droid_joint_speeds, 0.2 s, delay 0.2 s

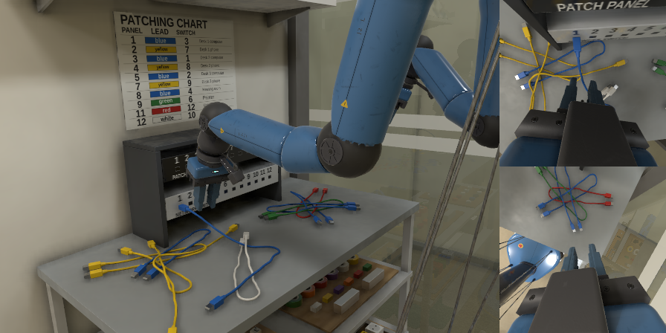R joints 33 -8 136 17 -110 -61, 383 -339 261, 39 8 -92, 56 -81 17, 24. L joints -3 9 91 4 -78 -12, 576 174 126, 38 -9 -92, -25 -97 -1, 24. Torso joints 800. Base. Camera -140 761 437, 67 -70 -24, -73 -69 -4

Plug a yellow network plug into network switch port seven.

[0.01, -0.01, 0.02, 0.01, 0.00, -0.01, 0.74, 0.02, -0.36, 0.27, 0.14, -0.28, -0.97, 0.75, 0.000, 0.000, 0.000, 0.00]
